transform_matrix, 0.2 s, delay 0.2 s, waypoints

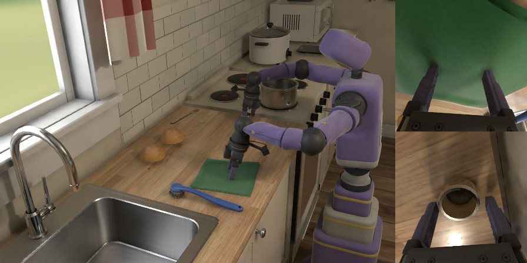R 477 -46 23, 13 -3 -99, -21 -98 0, 62. L 381 395 16, 21 10 -97, -42 91 0, 58. Camera -70 1493 759, 42 -79 -44, -90 -44 -5
right matrix: 0.968 -0.213 0.132 0.477 -0.211 -0.977 -0.031 -0.046 0.136 0.002 -0.991 0.023; gripper: 0.062
left matrix: -0.882 -0.419 0.215 0.381 -0.407 0.908 0.103 0.395 -0.238 0.003 -0.971 0.016; gripper: 0.058

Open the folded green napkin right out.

right matrix: 0.970 -0.204 0.133 0.477 -0.202 -0.979 -0.029 -0.045 0.136 0.001 -0.991 0.033
left matrix: -0.884 -0.415 0.215 0.381 -0.404 0.910 0.099 0.395 -0.236 0.000 -0.972 0.014
